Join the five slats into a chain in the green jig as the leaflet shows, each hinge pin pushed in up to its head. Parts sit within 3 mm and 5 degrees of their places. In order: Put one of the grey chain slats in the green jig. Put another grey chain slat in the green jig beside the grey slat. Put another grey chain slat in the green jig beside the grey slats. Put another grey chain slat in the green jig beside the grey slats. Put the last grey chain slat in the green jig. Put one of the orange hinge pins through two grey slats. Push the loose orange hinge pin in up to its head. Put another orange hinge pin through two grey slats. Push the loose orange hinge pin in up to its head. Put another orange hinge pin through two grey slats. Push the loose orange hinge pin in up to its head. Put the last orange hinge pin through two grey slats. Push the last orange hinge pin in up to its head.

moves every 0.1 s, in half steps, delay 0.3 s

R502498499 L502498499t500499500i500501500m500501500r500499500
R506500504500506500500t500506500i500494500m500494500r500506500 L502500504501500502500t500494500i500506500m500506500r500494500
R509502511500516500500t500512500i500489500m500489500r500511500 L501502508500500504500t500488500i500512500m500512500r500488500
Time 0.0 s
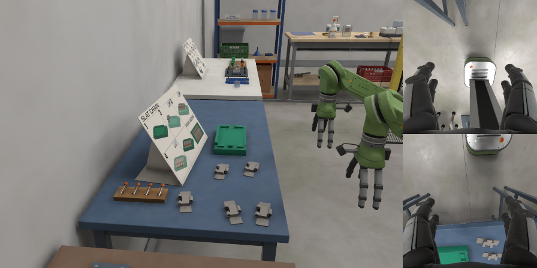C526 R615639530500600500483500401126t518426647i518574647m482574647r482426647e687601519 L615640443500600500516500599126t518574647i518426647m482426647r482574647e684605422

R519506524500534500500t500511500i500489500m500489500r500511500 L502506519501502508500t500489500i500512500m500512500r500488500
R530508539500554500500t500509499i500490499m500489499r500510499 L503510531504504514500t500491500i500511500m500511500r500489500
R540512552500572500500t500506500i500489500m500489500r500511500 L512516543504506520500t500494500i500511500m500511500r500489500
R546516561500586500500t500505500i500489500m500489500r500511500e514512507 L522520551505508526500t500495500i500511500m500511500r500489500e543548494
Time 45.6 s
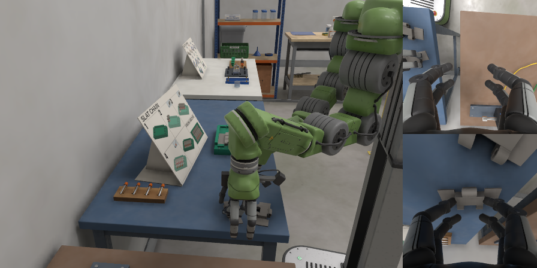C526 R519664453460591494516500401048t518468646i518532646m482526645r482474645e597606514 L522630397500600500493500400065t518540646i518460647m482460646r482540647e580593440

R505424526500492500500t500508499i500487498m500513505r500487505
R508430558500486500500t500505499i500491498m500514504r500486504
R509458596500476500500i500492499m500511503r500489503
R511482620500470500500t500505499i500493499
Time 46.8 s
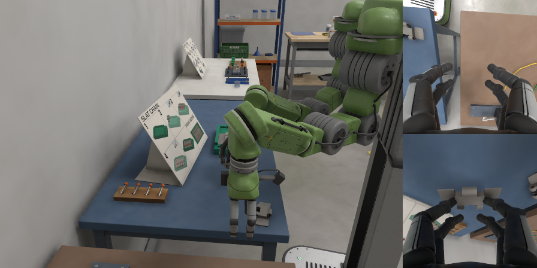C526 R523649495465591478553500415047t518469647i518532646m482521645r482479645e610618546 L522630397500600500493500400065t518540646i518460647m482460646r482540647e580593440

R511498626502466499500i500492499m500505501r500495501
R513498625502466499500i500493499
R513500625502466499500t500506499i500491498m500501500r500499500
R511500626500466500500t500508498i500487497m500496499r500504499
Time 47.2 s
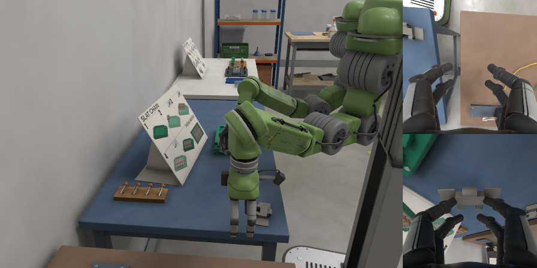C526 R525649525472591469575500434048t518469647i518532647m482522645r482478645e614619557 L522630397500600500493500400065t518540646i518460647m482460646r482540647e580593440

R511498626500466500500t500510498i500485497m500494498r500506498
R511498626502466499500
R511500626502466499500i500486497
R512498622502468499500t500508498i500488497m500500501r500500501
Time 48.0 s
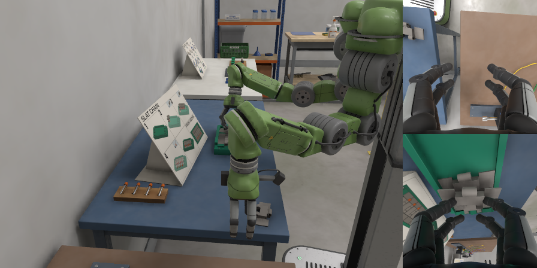C526 R530649575490591460597500476047t518469647i518532647m482519644r482481644e606608575 L522630397500600500493500400065t518540646i518460647m482460646r482540647e580593440

R502506510503498501500t500506499i500492499
Rt500507499i500490498m500499500r500501500
Rt500508498i500489497m500497499r500503499
hold
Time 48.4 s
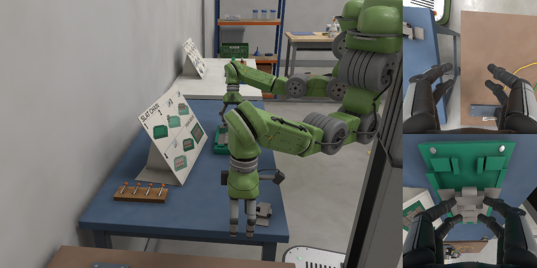C526 R531651591496591459600500490048t518468647i518532647m482522645r482477645e602602581 L522630397500600500493500400065t518540646i518460647m482460646r482540647e580593440

Ri500489498m500499500
Rt500507499r500499500
Rr500499500
hold
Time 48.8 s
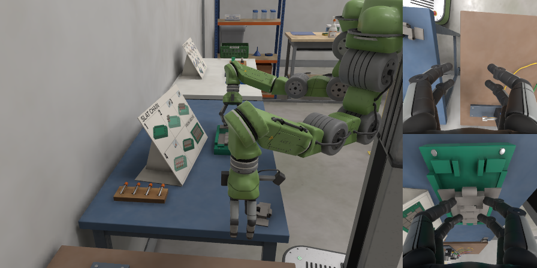C526 R531651592496591460600500491047t518469647i518532647m482522645r482478645e602602581 L522630397500600500493500400065t518540646i518460647m482460646r482540647e580593440

R504500498i500490498
hold
Rt500506499m500501500
Ri500491499r500499501
Rm500502500
Rm500501500
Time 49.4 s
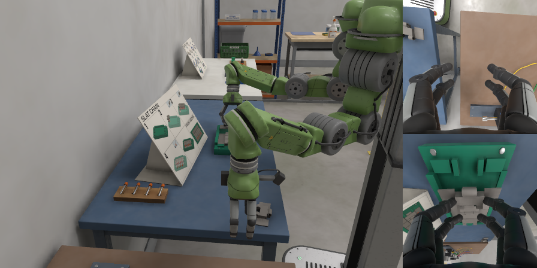C526 R531652591496591460600500491047t518469647i518532647m482522645r482478645e602603581 L522630397500600500493500400065t518540646i518460647m482460646r482540647e580593440

R503502501498502501500i500491498
R504506500
R504512500
R503514501
R498512501
R496508502
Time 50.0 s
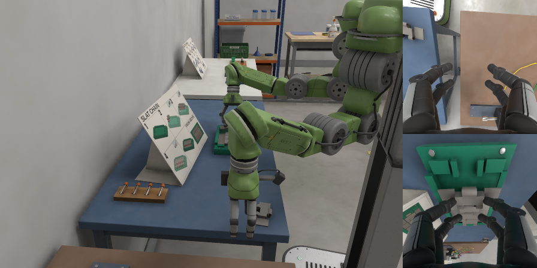C526 R531653591496591459600500490048t518468647i518532647m482523645r482477646e602603581 L522630397500600500493500400065t518540646i518460647m482460646r482540647e580593440

R497506499
R499506498
R500504496
R500502491
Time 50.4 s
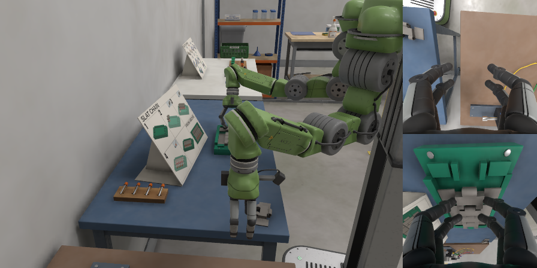C526 R531655592496591459600500490048t518468647i518532647m482523645r482477646e602604581 L522630397500600500493500400065t518540646i518460647m482460646r482540647e580593440

R502502488
R502500488t500505499m500501500r500499500
R500498489i500491499
R500498489t500504499
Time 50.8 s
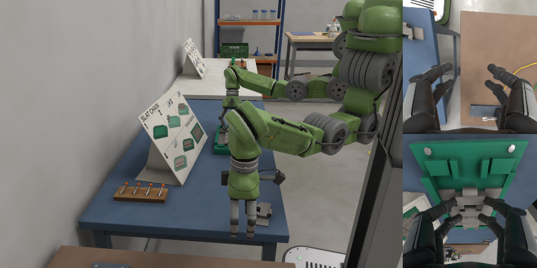C526 R530656590496591459600500490048t518469647i518533647m482523645r482477646e602605581 L522630397500600500493500400065t518540646i518460647m482460646r482540647e580593440

R501500493
R503502497
Rt500506499i500489498m500499500r500501500
R502500499i500488497m500497499r500503499
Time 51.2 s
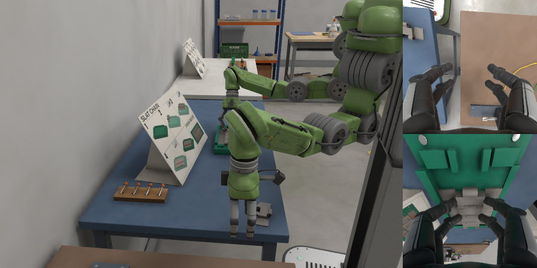C526 R530656587496591459600500490048t518469647i518533647m482524645r482476646e602606580 L522630397500600500493500400065t518540646i518460647m482460646r482540647e580593440

Rt500507498
hold
Rt500505499i500491499m500499500
Rt500502500i500497500m500501500r500499500
Rt500499500i500501500
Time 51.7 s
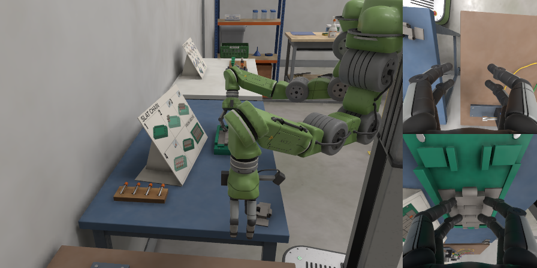C526 R530657587496591459600500490047t518469647i518532647m482523645r482477645e602606579 L522630397500600500493500400065t518540646i518460647m482460646r482540647e580593440

Rt500499500i500501500m500503500r500497500
Rt500498500i500502500m500503500r500497500
Rt500497500i500502500m500504500r500496500
Rt500494500i500506500m500508501r500492501
Rt500493500i500510500m500514501r500486501
Ri500508500m500512501
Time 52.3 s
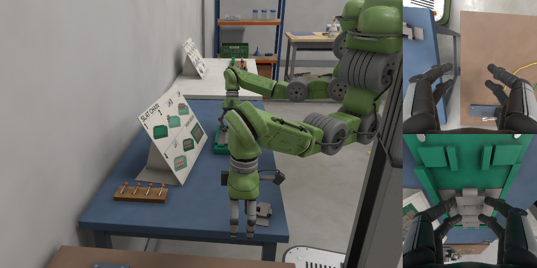C526 R530657587496591459600500490051t518467647i518535647m482524645r482476645e602606579 L522630397500600500493500400065t518540646i518460647m482460646r482540647e580593440

Rt500498500m500509501r500491501
R503496501
R503484501
R504470494500504500500i500499500
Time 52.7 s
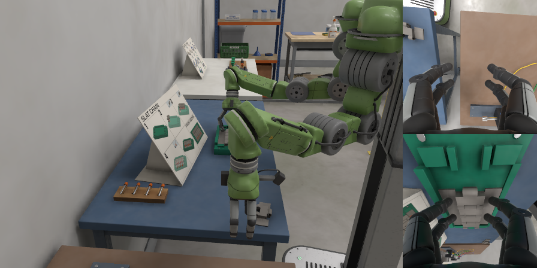C526 R530657587496591459600500490067t518460647i518543647m482537646r482463646e602606579 L522630397500600500493500400065t518540646i518460647m482460646r482540647e580593440

R508462464504514500500i500497500
R513464429510524498500i500496500
R518478401514534496500
R521492384515540494500
